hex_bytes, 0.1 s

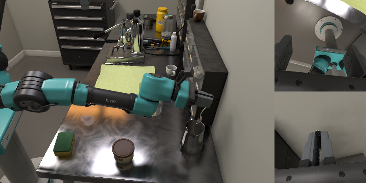R 235 442 532, 96 16 -23, -23 -1 -97, 8. L -278 299 1169, 0 100 0, 14 0 -99, 94. Camera 678, 0 60 80, 100 0 0

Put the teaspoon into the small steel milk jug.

7257FA7FB800800800FFE800800800800800800000
